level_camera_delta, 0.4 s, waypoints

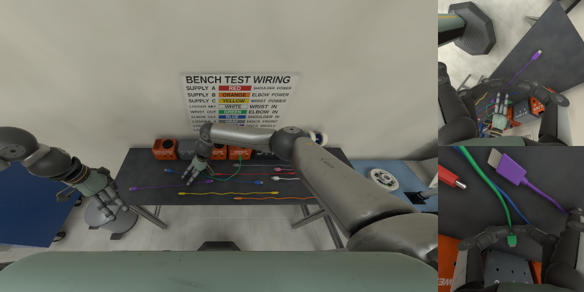R -102 706 394, -19 98 5, -73 -10 -68, 0, tips 0 -10 129, 23 96 135, 0 7 131, -23 95 135. L -391 546 216, 17 98 6, -57 5 82, 15, tips 0 17 129, 23 -103 129, 0 -16 131, -23 -102 129. Base. Head 0 51. Camera 707, 0 78 63, 100 0 0

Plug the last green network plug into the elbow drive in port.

R503476497503503498500t500503498i500497502m500495497r500499501 L500500500500500500499t500500500i500501500m500500500r500500500 B500500500 E500499
